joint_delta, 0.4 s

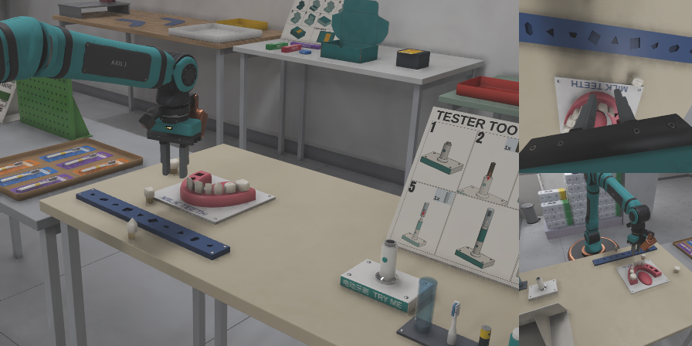R joints -23 11 94 1 75 -13, 705 276 893, 0 1 -100, -59 81 1, 32. Camera 93 -993 1404, 52 78 -34, 84 -54 2

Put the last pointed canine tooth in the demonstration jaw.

R506461549499489698500
